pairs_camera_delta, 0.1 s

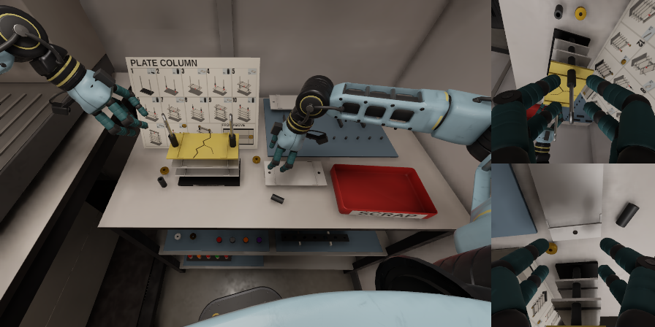R 95 -21 599, -22 53 82, -13 82 -56, 56, tips 18 -34 131, 19 38 131, -19 39 131, -19 -39 131. L -262 -101 486, 42 43 80, -28 -78 56, 27, tips 18 22 131, 19 -22 131, -19 -22 131, -19 22 131. Base. Camera 573, 0 -60 -80

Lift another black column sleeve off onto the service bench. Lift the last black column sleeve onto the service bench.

R: position x=-35 y=-20 z=-30 rotation rx=+2.4 ry=-5.9 rz=+11.3 grip=-21 thumb thumb_x=+0 thumb_y=+12 thumb_z=+0 index index_x=+0 index_y=-12 index_z=+0 middle middle_x=+0 middle_y=-12 middle_z=+0 ring ring_x=+0 ring_y=+12 ring_z=+0 | L: position x=+10 y=+11 z=+14 rotation rx=+2.4 ry=+4.5 rz=-6.5 grip=+1 thumb thumb_x=+0 thumb_y=+0 thumb_z=+0 index index_x=+0 index_y=+0 index_z=+0 middle middle_x=+0 middle_y=+0 middle_z=+0 ring ring_x=+0 ring_y=+0 ring_z=+0 | base forward=+0 left=+0 turn_left=+0.0
